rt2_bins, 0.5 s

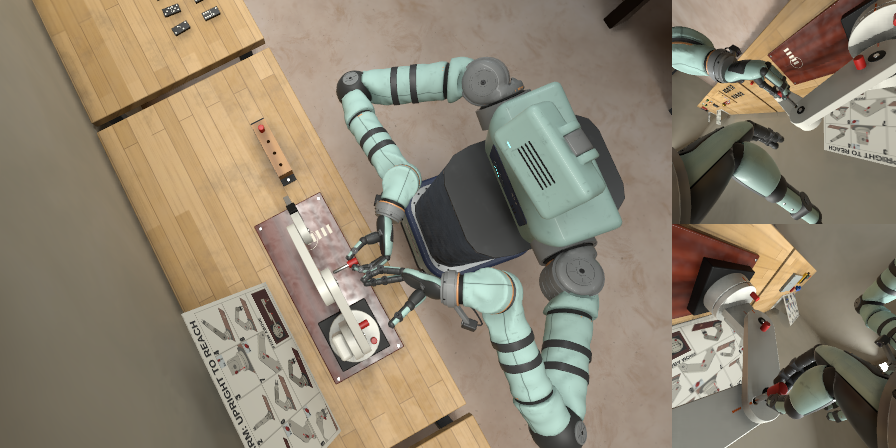R 530 46 1045, 98 18 0, -18 98 0, 11, tips 12 27 104, 17 51 105, 3 49 105. L 518 135 1176, 99 15 0, -13 84 53, 81, tips 13 11 103, 18 -89 104, 3 -90 105. Base. Camera 591 94 2055, -5 -14 -99, -94 34 0

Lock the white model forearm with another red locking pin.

0 132 128 129 128 128 128 255 129 130 128 128 127 128 128 128 128 128 128 128 128 128 128 0 128 128 128 128 128 128 128 128 128 128 128 128
